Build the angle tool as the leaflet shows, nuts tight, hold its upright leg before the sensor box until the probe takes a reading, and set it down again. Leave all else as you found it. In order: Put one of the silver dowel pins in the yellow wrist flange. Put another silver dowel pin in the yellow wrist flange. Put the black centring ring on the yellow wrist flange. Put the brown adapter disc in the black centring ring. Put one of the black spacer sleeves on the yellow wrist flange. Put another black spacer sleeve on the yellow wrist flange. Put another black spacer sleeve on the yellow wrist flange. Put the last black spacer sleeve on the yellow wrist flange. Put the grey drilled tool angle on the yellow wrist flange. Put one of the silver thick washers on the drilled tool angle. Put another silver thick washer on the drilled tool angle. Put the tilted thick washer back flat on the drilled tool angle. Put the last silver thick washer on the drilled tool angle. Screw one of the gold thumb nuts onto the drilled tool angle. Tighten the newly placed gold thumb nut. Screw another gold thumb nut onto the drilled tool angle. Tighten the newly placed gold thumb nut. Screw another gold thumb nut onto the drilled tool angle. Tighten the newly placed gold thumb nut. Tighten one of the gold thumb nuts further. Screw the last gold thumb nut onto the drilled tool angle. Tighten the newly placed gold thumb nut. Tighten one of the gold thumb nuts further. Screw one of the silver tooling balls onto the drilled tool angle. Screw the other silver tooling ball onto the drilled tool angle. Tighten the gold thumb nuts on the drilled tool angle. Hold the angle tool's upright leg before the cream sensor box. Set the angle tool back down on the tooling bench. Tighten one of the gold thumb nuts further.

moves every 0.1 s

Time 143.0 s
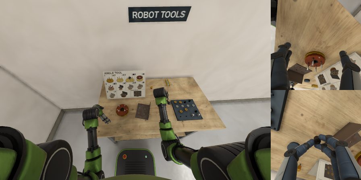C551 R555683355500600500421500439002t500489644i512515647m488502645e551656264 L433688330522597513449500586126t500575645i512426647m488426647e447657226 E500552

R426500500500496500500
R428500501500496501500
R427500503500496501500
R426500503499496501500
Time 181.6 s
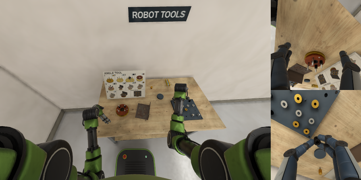C551 R594682366500600501424501435006t500488644i512513646m488509646e560654273 L433688329522597513449500586126t500575645i512426647m488426647e447657226 E500552

R424497486500495500500
R425499486500495500500
R426499486500495501500
R427500487500496501500
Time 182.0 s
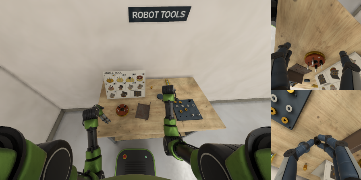C551 R567682361501600501428501431006t500488644i512513646m488509646e554656268 L433688329522597513449500586126t500575645i512426647m488426647e447657226 E500552

R427501488499496501500t500511495i500487494
R428501489499496501500
R428500489500495501500
R429499488500496501500
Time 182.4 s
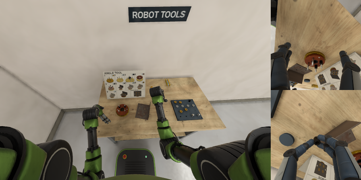C551 R544682358500600500431500428006t500488644i512513646m488509646e549656266 L433688330522597513449500586126t500575645i512426647m488426647e447657226 E500552

R430498487500496501500
R430497486500497500500
R430499486
R429500485
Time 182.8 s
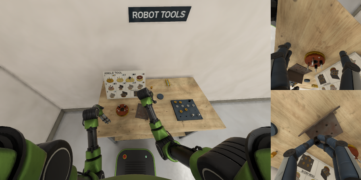C551 R525682354501600500434501425006t500488644i512513646m488509646e544655267 L433688330522597513449500586126t500575645i512426647m488426647e448657226 E500552

R428501486500499501500
R429501486
R432499487
R437499488
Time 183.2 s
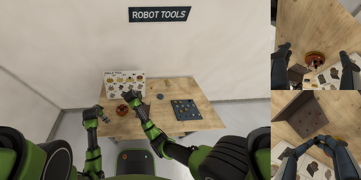C551 R499682350501600500434501425006t500488644i512513646m488509646e536653269 L433688330522597513449500586126t500575645i512426647m488426647e448657226 E500552

R442501489
R449504490
R457506490
R465508492
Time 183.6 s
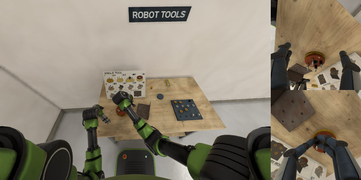C551 R482683346500600500434501425006t500488644i512512646m488509646e527650272 L433688329522597513449500586126t500575645i512426647m488426647e448657226 E500552

R472509494
R480510496
R487510497
R493508498
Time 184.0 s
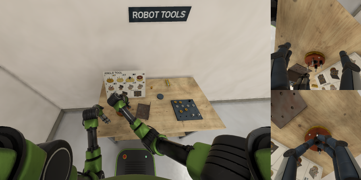C551 R474686345500600500434500425006t500488644i512512646m488509646e524648273 L433688329522597513449500586126t500575645i512426647m488426647e448657226 E500552

hold
hold
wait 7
R502499499
hold
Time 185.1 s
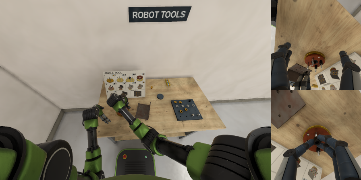C551 R473688345500600500434500425006t500488644i512512646m488509646e523648273 L433688329522597513449500586126t500575645i512426647m488426647e448657226 E500552

hold
R502499499
hold
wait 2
R501501500
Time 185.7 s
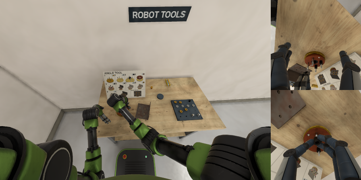C551 R474688345500600500434500425006t500488644i512512646m488509646e524649273 L433688329522597513449500586126t500575645i512426647m488426647e448657226 E500552

R501502500
R501504500
R500504500
R500503500
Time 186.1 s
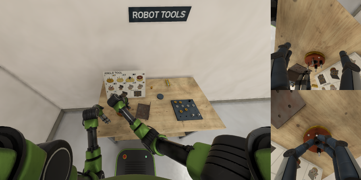C551 R474689345500600500434500425006t500488644i512512646m488509646e524649273 L433688329522597513449500586126t500575645i512426647m488426647e448657226 E500552

R501502500
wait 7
R500499499
R500500499
hold
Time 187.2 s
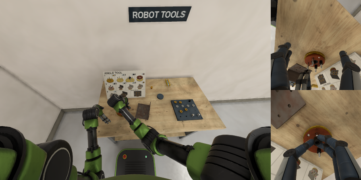C551 R474690345500600500434500425006t500488644i512512646m488509646e524648273 L433688329522597513449500586126t500575645i512426647m488426647e448657226 E500552

R501501499
R501501500t500511496
R501502500
R501502500
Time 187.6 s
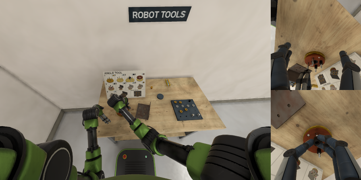C551 R474690346500600500434500425006t500488645i512512646m488509646e524648273 L433688330522597513449500586126t500575645i512426647m488426647e448657226 E500552

R501503499
R501503499
R501504498
R501506498
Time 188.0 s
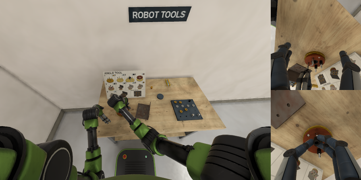C551 R474691346500600500434500425006t500487645i512512645m488508646e524648273 L433688330522597514449500586126t500575645i512426647m488426647e448657226 E500552

R501507499
R501506500
R501504500
hold
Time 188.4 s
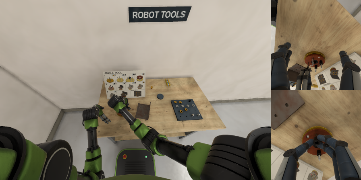C551 R474693345500600500434500425006t500487645i512512645m488508646e524649273 L433688330522597513449500586126t500575645i512426647m488426647e448657226 E500552

R501501500
hold
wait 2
R501501500
R501502500
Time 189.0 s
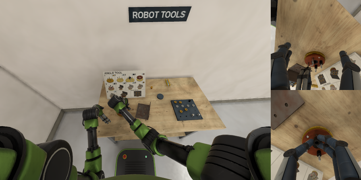C551 R474693345500600500434500425006t500487645i512512645m488508646e524649273 L433688330522597514449500586126t500575645i512426647m488426647e448657226 E500552

R500505499
R500506499
R500508499
R500509499
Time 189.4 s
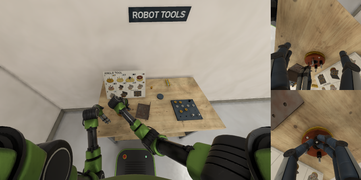C551 R474695345500600500434500425006t500487645i512512645m488508646e524649273 L433688330522597514449500586126t500575645i512426647m488426647e448657226 E500552

R500510499
R500510500
R500510500
R501509500
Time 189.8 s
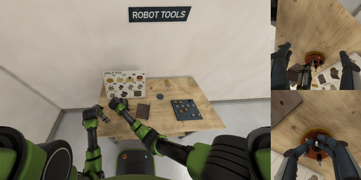C551 R473699345500600500434500425006t500487645i512512645m488508646e524649272 L433688330522597514449500586126t500575645i512426647m488426647e448657226 E500552

R501507500
R500505499
hold
R500501499
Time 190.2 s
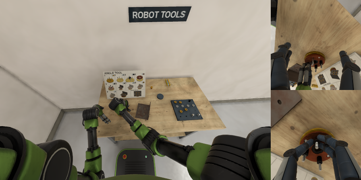C551 R474701345500600500434500425006t500487645i512512645m488508646e524649272 L433688330522597513449500586126t500575645i512426647m488426647e448657226 E500552

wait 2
Rt500506498i500494498m500496498
Rt500499500i500499500m500499500
Rt500499500i500501500m500502500
Rt500498500i500503500m500503500
Rt500497500i500504500m500504500
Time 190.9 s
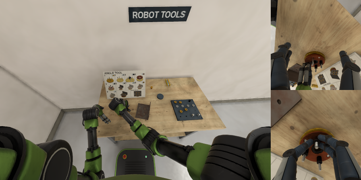C551 R473701345500600500434500425009t500485645i512514646m488509646e524649272 L433688330522597514449500586126t500575645i512426647m488426647e448657226 E500552

Rt500494500i500506500m500510500
Ri500507500m500510500
Ri500504500m500507500
Ri500501501
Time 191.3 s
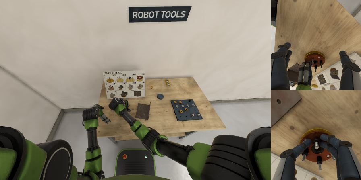C551 R473701345500600500434500425024t500479645i512521646m488519646e524649272 L433688329522597513449500586126t500575645i512426647m488426647e448657226 E500552

hold
hold
R500500499
R500499498
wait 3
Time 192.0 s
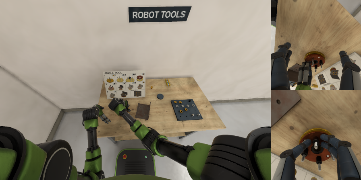C551 R473701345500600500434500425024t500479645i512520647m488520646e524649272 L433688330522597514449500586126t500575645i512426647m488426647e448657226 E500552

hold
R501494500
R501487500
R501474500
R503465501
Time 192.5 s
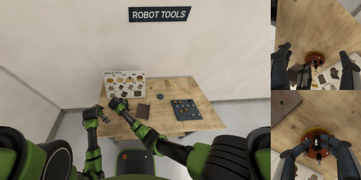C551 R473698345500600500434500425024t500479645i512520647m488520646e524649272 L433688329522597513449500586126t500575645i512426647m488426647e448657226 E500552

R509461501
R519463503
R536470506
R553478509
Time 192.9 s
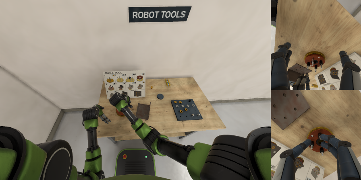C551 R480685347500600500434500425024t500479645i512520647m488520646e526649273 L433688330522597513449500586126t500575645i512426647m488426647e448657226 E500552

R565487512
R571494513
R572498514
R573499514500501499500
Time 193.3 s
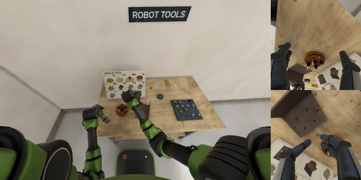C551 R501683351499600500434500425024t500479645i512520647m488520646e535653270 L433688330522597514449500586126t500575645i512426647m488426647e448657226 E500552

R573499512500502499500
R574499511500504499500
R574499509500504500500
R575498509500505500500
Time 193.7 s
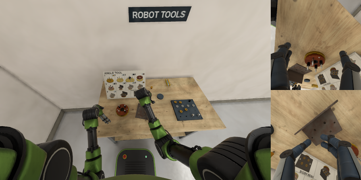C551 R524683355499600500432499427024t500479645i512520647m488520646e543655268 L433688329522597514449500586126t500575645i512426647m488426647e448657226 E500552

R575500510500504500500
R576501512501504499500
R575501512501504499500
R575500511501504499500
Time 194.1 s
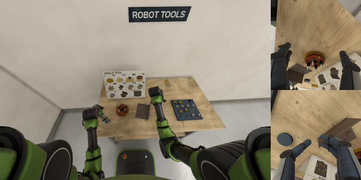C551 R548683359499600500429499430024t500479645i512520647m488520646e549656267 L433688329522597514449500586126t500575645i512426647m488426647e448657226 E500552

R576499511500505499500
R578499513500505499500
R577500513
R575501513501504500500
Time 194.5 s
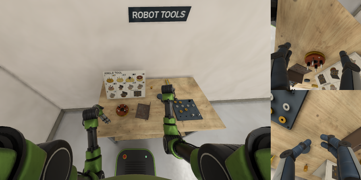C551 R572683364500600499425499433024t500479645i512520647m488520646e555655270 L433688329522597514449500586126t500575645i512426647m488426647e447657226 E500552

R572500513501504500500
R571499513501505499500
R571498513500505499500
R572498513500504499500
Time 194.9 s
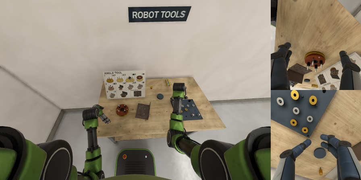C551 R594684368499600499422499437024t500479645i512520647m488520646e561653276 L433688329522597514449500586126t500575645i512426647m488426647e447657226 E500552

R572498512500504499500
R572498512501504499500
R571501511
R569505510501503500500
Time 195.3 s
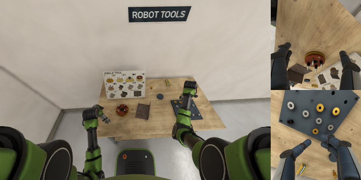C551 R617684372500600500420499440024t500479645i512520647m488520646e570648283 L433688329522597514449500586126t500575645i512426647m488426647e447657226 E500552

R563512508
R556517507
R547520506
R540521505
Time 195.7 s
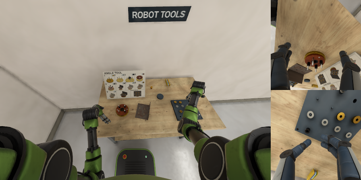C551 R633688375499600499419499441024t500479645i512520647m488520646e579643289 L433688329522597514449500586126t500575645i512426647m488426647e447657226 E500552

R530522504
R521522502
R512518501
R506514500
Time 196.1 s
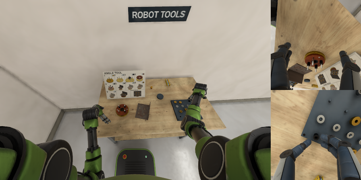C551 R642696376499600499419499441024t500479645i512520647m488520646e583640292 L433688329522597514449500586126t500575645i512426647m488426647e447657225 E500552

hold
R501503500
hold
hold
R499499499
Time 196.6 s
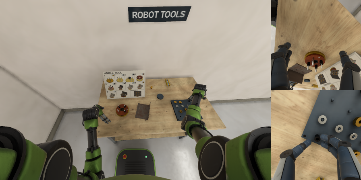C551 R642698376499600500419499441024t500479645i512520647m488520646e583639292 L433688329522597513449500586126t500575645i512426647m488426647e447657225 E500552

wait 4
R498498499
hold
hold
hold
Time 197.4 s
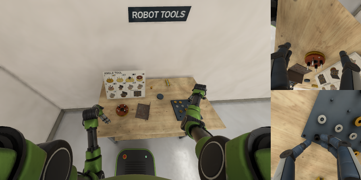C551 R642698376499600500419500441024t500479645i512520647m488520646e583640292 L433688329522597513449500586126t500575645i512426647m488426647e447657226 E500552

R498500499
R499501500
R499505500
R499508500500500499500
R499511500
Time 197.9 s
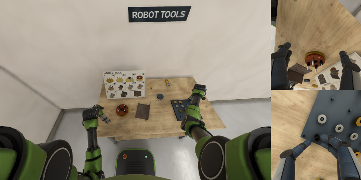C551 R642699377500600500419499441024t500479645i512520647m488520646e583639292 L433688329522597513449500586126t500575645i512426647m488426647e447657226 E500552

R499511499
R499509499
R499506499
hold
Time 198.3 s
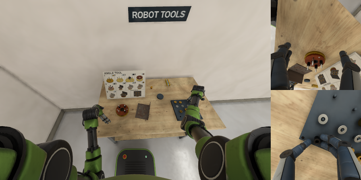C551 R642703377500600500419500441024t500479645i512520647m488520646e583639292 L433688329522597513449500586126t500575645i512426647m488426647e447657225 E500552

hold
hold
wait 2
Rt500505500i500495500m500496500
hold
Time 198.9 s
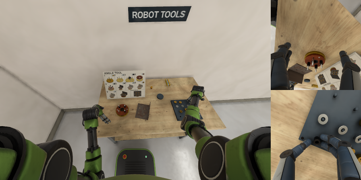C551 R642703377500600500419500441023t500480645i512519647m488520646e583639292 L433688329522597513449500586126t500575645i512426647m488426647e447657225 E500552

Rt500505500i500495500
Rt500505500i500495500m500496500
Rt500505500i500495500m500496500
Rt500505500i500494500m500496500
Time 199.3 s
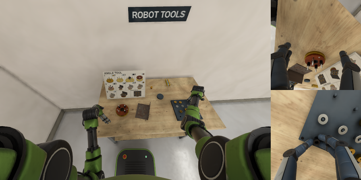C551 R642703377500600500419500441012t500485646i512514647m488515646e583639292 L433688329522597513449500586126t500575645i512426647m488426647e447657225 E500552

Rt500499500i500499500m500496501
Rt500503499i500496499m500499500
Rt500509496i500492497m500495498
Rt500515493i500488495m500492496
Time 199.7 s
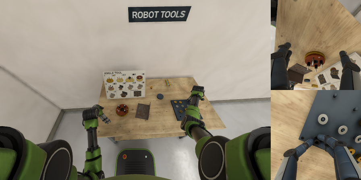C551 R642703377500600500419500441010t500486646i512513648m488513647e583639292 L433688329522597514449500586126t500575645i512426647m488426647e447657226 E500552

Rt500515493i500487495m500490496
Rt500510496i500491496m500494497
R500498499t500509497
R499494499
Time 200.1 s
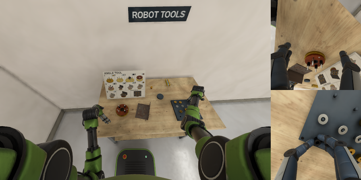C551 R642703377500600500419500441007t500488645i512513647m488513646e583639292 L433688329522597513449500586126t500575645i512426647m488426647e447657226 E500552

R499488499
R498478499
R496470499
R490464498
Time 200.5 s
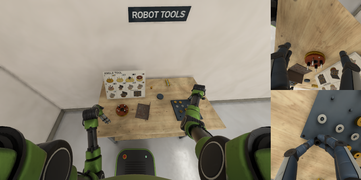C551 R641698377500600500419500442007t500488645i512513647m488513646e583640292 L433688329522597513449500586126t500575645i512426647m488426647e447657225 E500552

R481463496
R469464494
R459466492i500490496m500493497
R451474490t500511495i500489495m500492497
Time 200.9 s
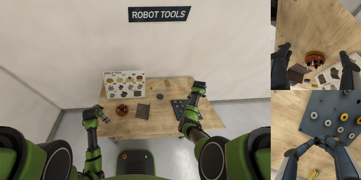C551 R636688376500600500419501441007t500488645i512513647m488513646e579643289 L433688329522597513449500586126t500575645i512426647m488426647e447657225 E500552

R443484488499499500500t500512495i500487495m500491497
R437493487499498501500t500513494m500490496
R433498487
R430500487500497501500
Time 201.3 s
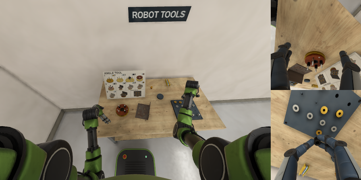C551 R615683372500600500420500440007t500489645i512513647m488512646e570648283 L433688329522597513449500586126t500575645i512426647m488426647e447657226 E500552

R428500487
R428498485500497500500
R428497483500497500500
R428497484
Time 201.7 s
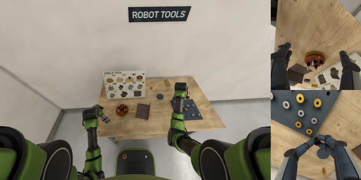C551 R596683368501600500421501438006t500489644i512513647m488512646e561653276 L433688329522597513449500586126t500575645i512426647m488426647e447657226 E500552

R428498486500497501500
R427501488
R427504489499497501500
R427503489t500510496i500488495m500491497
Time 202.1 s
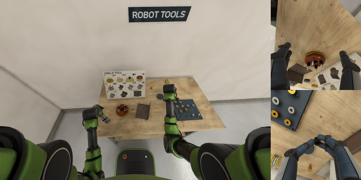C551 R570683364500600500423501436006t500489644i512513647m488512646e555655270 L433688329522597513449500586126t500575645i512426647m488426647e447657226 E500552

R427502488499497501500t500509496i500489495m500492497
R428499488500497501500t500508498i500490496m500494498
R428498488t500508497m500493497
R428498487500497500500t500511496i500489496m500492497
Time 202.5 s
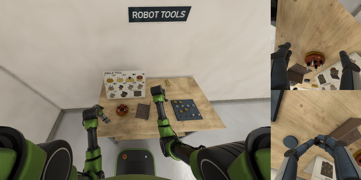C551 R547683360500600500425500434007t500488645i512512647m488512646e549655268 L433688329522597513449500586126t500575645i512426647m488426647e447657226 E500552

R428498486500497500500t500509496i500491496m500494497
R429498485
R429498485500497501500t500510496i500489496m500493498
R429498486t500508497i500490496m500494498
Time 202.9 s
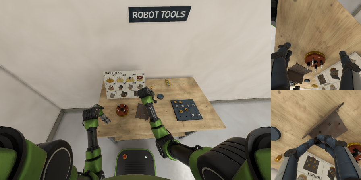C551 R525683356501600500427501431007t500488645i512513647m488512646e544655268 L433688329522597513449500586126t500575645i512426647m488426647e448657226 E500552

R429499486
R428499486t500510496i500489496m500492497
R428501485t500508496i500490496m500493497
R429501484t500509496
